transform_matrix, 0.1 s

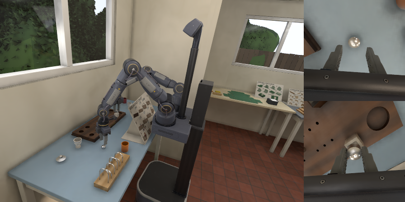R 531 83 93, 0 0 -100, -43 -90 0, 28. L 378 458 62, 0 0 -100, -90 43 0, 46. Base. Camera -175 1153 721, 31 -87 -37, -92 -38 11
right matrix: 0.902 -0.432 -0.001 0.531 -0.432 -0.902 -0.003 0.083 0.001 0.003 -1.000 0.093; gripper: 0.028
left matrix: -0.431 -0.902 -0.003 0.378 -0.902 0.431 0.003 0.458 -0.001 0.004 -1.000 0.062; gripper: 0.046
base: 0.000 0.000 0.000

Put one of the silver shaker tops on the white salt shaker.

right matrix: 0.902 -0.432 0.000 0.531 -0.432 -0.902 -0.003 0.083 0.001 0.003 -1.000 0.089; gripper: 0.000
left matrix: -0.431 -0.903 -0.003 0.378 -0.903 0.431 0.003 0.458 -0.001 0.004 -1.000 0.062
